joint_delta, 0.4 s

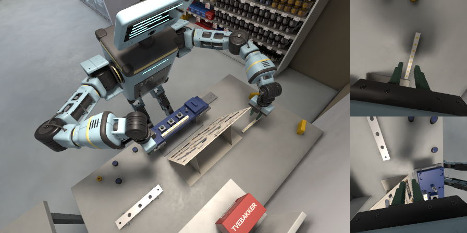R joints 127 57 -89 112 -80 97 -34, 461 -276 233, 0 2 -100, -100 1 0, 18. L joints 124 33 -117 61 -73 73 114, 638 314 95, 0 0 -100, 100 -2 0, 30. Torso joints 407. Base. Camera 773 -332 887, -46 32 -83, 64 76 -7

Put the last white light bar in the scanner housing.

R513582491385476534304500 L463476502455496475483500 T499 B500500500
